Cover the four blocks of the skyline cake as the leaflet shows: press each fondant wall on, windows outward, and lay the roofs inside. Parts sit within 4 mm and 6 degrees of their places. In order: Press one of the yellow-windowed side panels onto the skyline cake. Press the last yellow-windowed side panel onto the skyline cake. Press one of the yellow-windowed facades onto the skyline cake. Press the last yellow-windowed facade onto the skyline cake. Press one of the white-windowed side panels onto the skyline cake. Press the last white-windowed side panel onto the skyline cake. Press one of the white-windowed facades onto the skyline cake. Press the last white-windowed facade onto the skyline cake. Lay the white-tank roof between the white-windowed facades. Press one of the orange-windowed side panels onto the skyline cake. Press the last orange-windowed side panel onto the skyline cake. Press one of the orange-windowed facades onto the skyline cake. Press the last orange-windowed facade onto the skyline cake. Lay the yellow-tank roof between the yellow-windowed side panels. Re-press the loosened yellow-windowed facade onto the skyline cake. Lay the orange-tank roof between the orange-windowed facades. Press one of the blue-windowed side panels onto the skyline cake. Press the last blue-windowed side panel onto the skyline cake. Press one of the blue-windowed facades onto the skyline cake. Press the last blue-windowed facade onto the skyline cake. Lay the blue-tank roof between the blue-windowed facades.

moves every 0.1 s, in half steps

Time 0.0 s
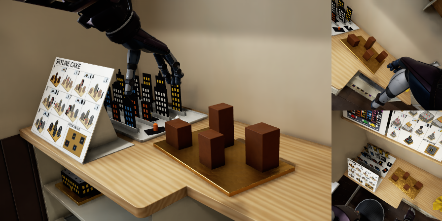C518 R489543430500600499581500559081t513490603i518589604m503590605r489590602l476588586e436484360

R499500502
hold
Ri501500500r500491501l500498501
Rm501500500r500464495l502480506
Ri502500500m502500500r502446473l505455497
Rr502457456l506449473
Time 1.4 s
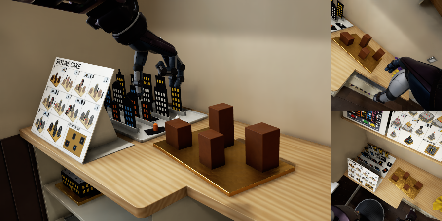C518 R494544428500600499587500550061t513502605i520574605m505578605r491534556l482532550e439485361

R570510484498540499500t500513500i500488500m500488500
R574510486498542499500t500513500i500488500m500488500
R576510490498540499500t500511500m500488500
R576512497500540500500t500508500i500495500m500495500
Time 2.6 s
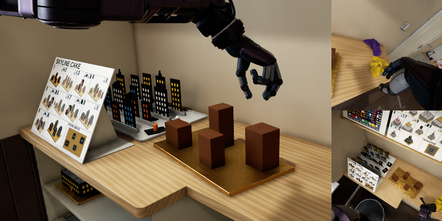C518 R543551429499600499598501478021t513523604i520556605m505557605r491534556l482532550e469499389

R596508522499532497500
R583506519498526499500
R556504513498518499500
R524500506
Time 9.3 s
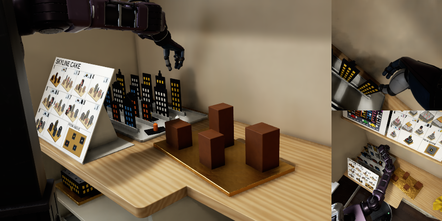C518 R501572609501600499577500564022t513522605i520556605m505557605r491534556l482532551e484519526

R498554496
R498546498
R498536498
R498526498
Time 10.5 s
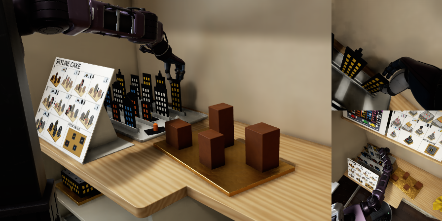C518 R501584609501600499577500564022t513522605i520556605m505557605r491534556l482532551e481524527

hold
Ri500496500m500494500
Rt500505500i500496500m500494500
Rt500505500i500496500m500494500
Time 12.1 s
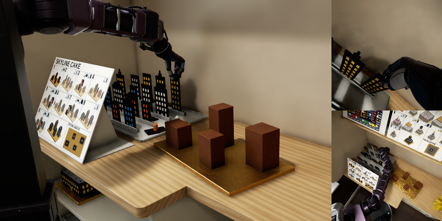C518 R501580609500600500577500564000t513533605i520546605m505545606r492534552l482533547e482523526

R498444496500490498500r500501498l500501499e524470489
R497450494502480498500
R498456496502472496500
R498456496504464497500
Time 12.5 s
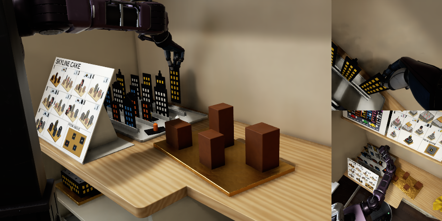C518 R501572608502600501571498570000t513533605i520546605m505545606r492535550l482533546e487518523

R498452498507460495500l500501499
R498448498509458495500
R498448498506458497500
R498452496506458497500
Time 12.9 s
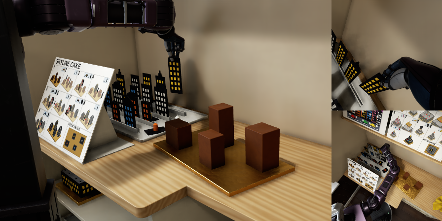C518 R501562608504600506548493588000t513533605i520546605m505545606r492535550l482534545e493514517

R498452496508458497500
R498454496508458497500
R498454496508462499500
R499460494506466501500
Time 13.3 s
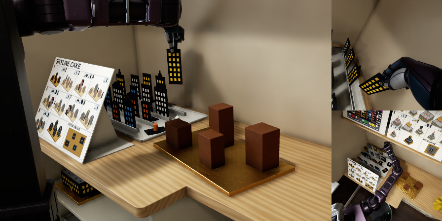C518 R501553607504599512522487597000t513533605i520546605m505545606r492535550l482534545e497512513

R499468490504472500500
R504474482504476498500
R507476473504478498500
R515480459504480500500
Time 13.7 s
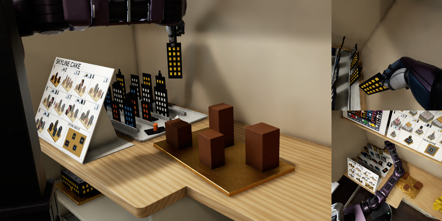C518 R503548605502599515505484599000t513533605i520546605m505545606r492535550l482534545e499511509

R518484448504482500500
R524490432502484500500
R528494419502486500500
R534496405502484502500
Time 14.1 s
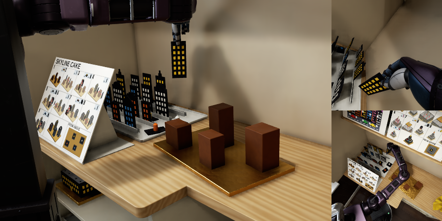C518 R507546593500598518494482598000t513533605i520546605m505545606r492535550l482534545e506508497

R537496392502484502500
R540496382502482500500
R541498378504482500500
R543498378504482502500e510478398
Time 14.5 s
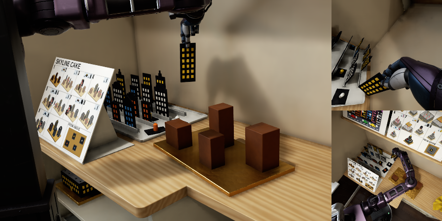C518 R515546572498598520482480596000t513533605i520546605m505545606r492535550l482534545e511501477

R543500380502482502500e503492406
R542500382502482502500e498498413
R542500382502482502500e494506417
R542500382502482502500e491510424
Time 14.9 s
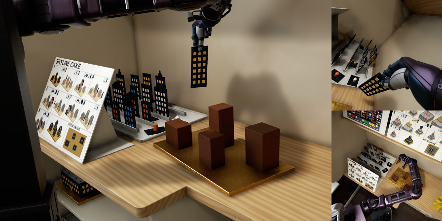C518 R524546549495597522472478593000t513533605i520546605m505545606r492535550l482534545e510500459

R544500382502482502500
R544500382502482502500
R544500384502482502500
R539504392500482502500
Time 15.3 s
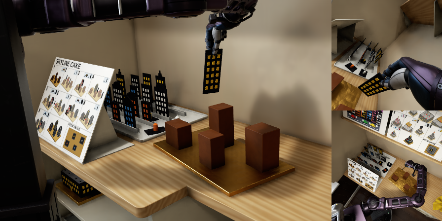C518 R533545527491597523461475589000t513533605i520546605m505545606r492535550l482534545e508503446

R536506398500484502500
R531504411500486502500
R525502426500488500500
R513500457
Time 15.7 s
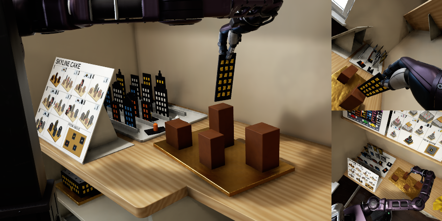C518 R540546509488596524453474584000t513533605i520546605m505545606r492535550l482534545e506505441

hold
hold
Rt500507498i499496499m500494497r500500499
hold
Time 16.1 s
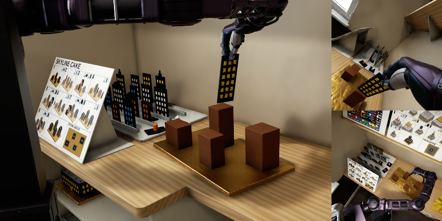C518 R541546507488597523452474584000t513533605i520546605m505545606r492535550l482534545e506506441

hold
hold
R498500504
R497500506
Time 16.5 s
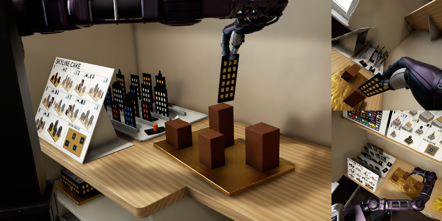C518 R541546507488597523452474584000t513532605i520546606m506544605r492535549l482534545e506505441

hold
hold
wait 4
R499502492500492500500
R504506484500486498500
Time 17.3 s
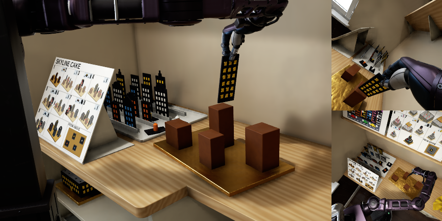C518 R541546506488597523451474583000t513532605i520546606m506544605r492535549l482534545e507506442

R504520484502486496500e506482521
R501540492e508494517
R498566496500496498500
R496582498
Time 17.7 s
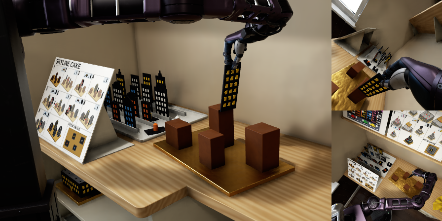C518 R542554504488597523445474580000t513532605i520546606m506544605r492535549l482534545e507505445

R496592500
R496588502
R496578502
R498566502
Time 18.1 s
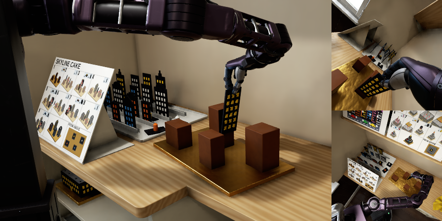C518 R542571504487596523445474579000t513532605i520546606m506544605r492535549l482534545e508514448

R498550502
R496536502
R496518502
R496506502
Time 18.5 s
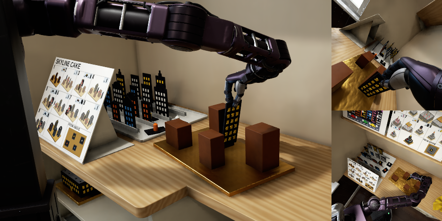C518 R542579504488597523445474579000t513532605i520546605m506544605r492535549l482534545e508519450

hold
hold
hold
hold
hold
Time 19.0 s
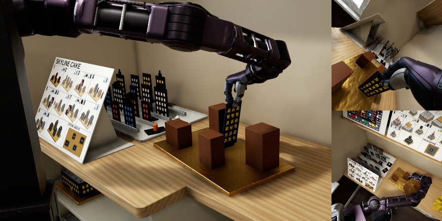C518 R542579504488597523445474579000t513532605i520546605m506544605r492535549l482534545e508519451

R493494509
R490492519
R487492527
R485496528
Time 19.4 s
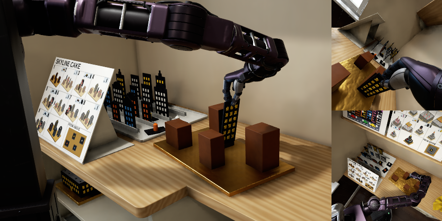C518 R541578507488597523445474579000t513532605i520546605m506544605r492535549l482534545e508518451

R485500526
R485504522
R488506515e501514508
R493510509e495520505
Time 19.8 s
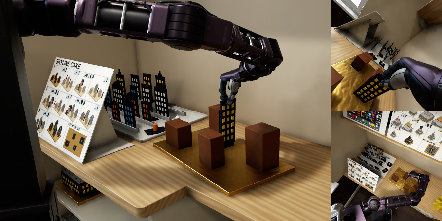C518 R539579511488597523445475579000t513532605i520546606m506544605r492535549l482534545e508519452

R496510503t501508498i500498499e497520506
R496508502e499516506
R496504502
hold
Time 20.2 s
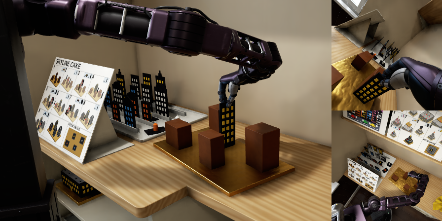C518 R538581511488597523445474579000t513533605i520547606m506545606r492535549l482534545e508522452

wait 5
R496500502
R494502501
R492502503
R493500505
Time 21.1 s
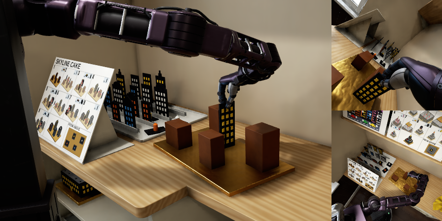C518 R538582511488597523445474579000t513533605i520547606m506545606r492535549l482534545e507522452

R493500505
R495500505
R493500505
R495500507
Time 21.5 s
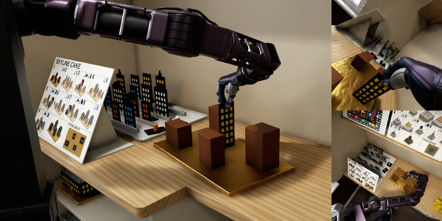C518 R538582512488597523445474579001t513532606i520546605m506544605r492535549l482534545e507522452

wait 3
Rm499496498
hold
hold
R496498502
R498498498
R500498498
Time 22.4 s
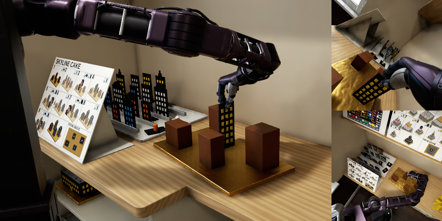C518 R538582512488597523445475579001t513532606i520546605m506544606r492535549l482534545e507522452

R500496498
R500490498502500498500
R498482498
R498484500
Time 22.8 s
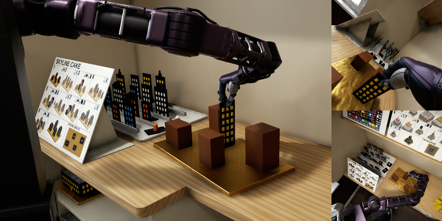C518 R538581511488597523445474579001t513532605i520546605m506545606r492535549l482534545e507522451

hold
R496500502
R496506500
R496508500
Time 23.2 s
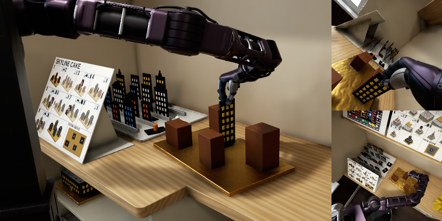C518 R538580511488597524445474579001t513532605i520546605m506545606r492535549l482534545e507522451

R498508500
R498506502
R498504502
hold
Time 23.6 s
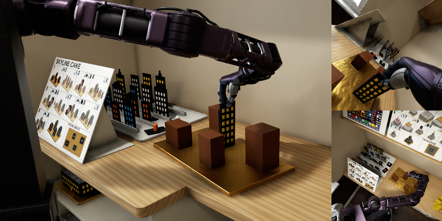C518 R539581511488596524445474579001t513532605i520546605m506545606r492535549l482534545e507523451

hold
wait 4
R496496500
R496494500500500498500
R494492499
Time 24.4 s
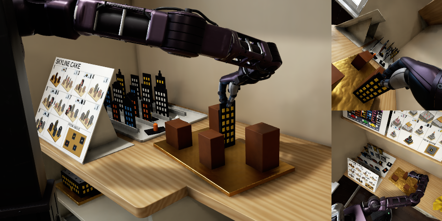C518 R539581511489597524444474579001t513532605i520546605m506545606r492535549l482534545e507522451

hold
R496498502
R498502504
R498504504
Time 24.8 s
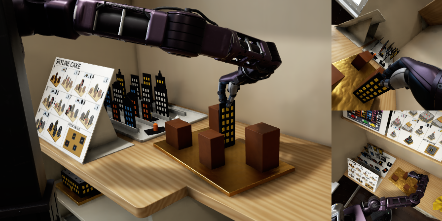C518 R538581511489597524444474579001t513532605i520546605m506545606r492535549l482534545e507522450

R498504502
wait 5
Rt499508497m499495497
hold
hold
hold
R496496502
